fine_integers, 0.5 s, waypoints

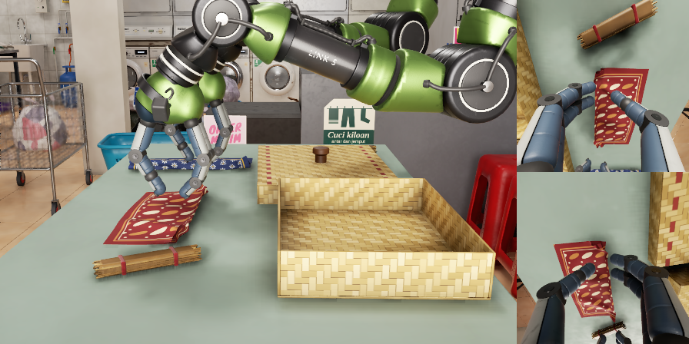R 619 114 879, 1 0 -100, -100 4 -1, 21, tips 0 -19 146, 12 19 147, -12 18 146. L 625 308 879, 0 0 -100, 100 -3 0, 21, tips 0 20 146, 12 -18 147, -12 -19 147. Base. Camera 464 1038 1088, 6 -97 -25, -100 -6 -1
61906,11368,87936,-21797,22591,-97,2080,0,-1947,14555,1151,1860,14655,-1152,1827,14639,62459,30763,87911,22543,21838,22,2121,0,1981,14590,1151,-1838,14654,-1152,-1862,14660,0,0,0

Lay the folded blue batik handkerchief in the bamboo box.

61902,11371,90650,-21824,22614,-76,2104,0,-1939,14559,1151,1848,14682,-1151,1869,14699,62474,30757,90723,22563,21852,-14,2138,0,1980,14515,1151,-1845,14677,-1152,-1857,14672,5,5,4
